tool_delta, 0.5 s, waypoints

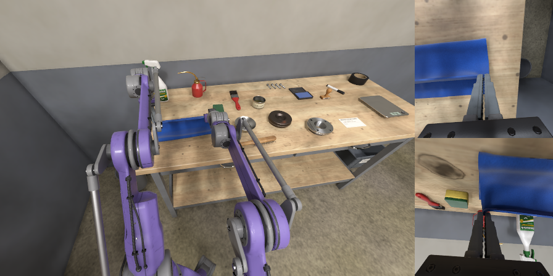R 6 576 700, -17 55 82, -98 0 -20, 3. L -279 571 648, 0 100 -4, -98 0 -20, 2. Camera 1558, 0 74 68, 100 0 0

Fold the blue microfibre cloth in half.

R516500560500496500497 L455500548500507500498
